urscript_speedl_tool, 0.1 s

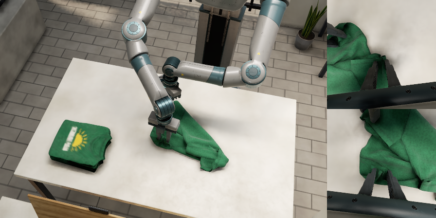R 7 1380 748, 0 100 0, 93 0 -37, 33. L 17 1377 908, -9 98 -18, -56 10 82, 22. Base. Camera 1405, 0 84 55, 100 0 0

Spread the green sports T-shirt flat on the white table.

speedl(in_tool([0.004, 0.001, 0.000, 0.00, 0.00, 0.00]), a=5) # right
rq_move(202) # right
speedl(in_tool([0.000, 0.000, 0.000, 0.00, 0.00, 0.00]), a=5) # left
rq_move(225) # left
set_base([0.000, 0.000, 0.00])
